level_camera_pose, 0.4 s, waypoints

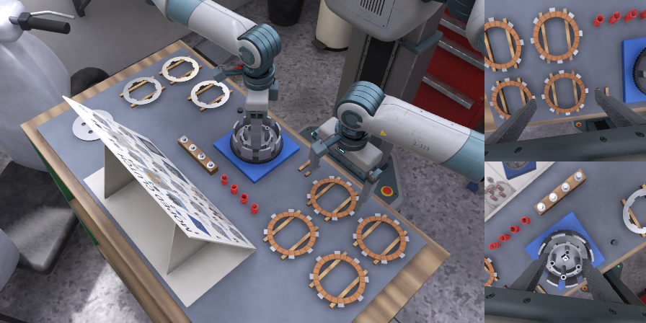R 31 826 701, 0 100 0, 6 0 100, 76. L 209 835 546, 0 100 0, -67 0 75, 128. Camera 909, 0 81 59, 100 1 0
R508707425500600500506500600076 L552709387500600500433500575128

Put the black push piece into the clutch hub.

R507691428500600500506500600076
